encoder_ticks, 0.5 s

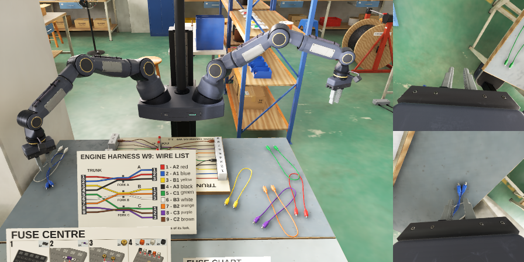R joints 36 60 2 43 -19 67 -72, 549 -559 96, 0 0 -100, 68 -73 0, 23. L joints 62 37 -19 49 7 76 -54, 231 758 233, 0 0 -100, 37 -93 0, 23. Torso joints 589. Base. Camera 1552 61 878, -85 1 -52, 2 100 0
2455,2726,2067,2536,1829,2808,1228,23,2756,2471,1833,2600,2125,2914,1432,23,589,0,0,2048

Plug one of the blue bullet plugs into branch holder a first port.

2439,2773,2064,2498,1826,2803,1245,26,2755,2471,1833,2599,2125,2914,1432,23,589,0,0,2048
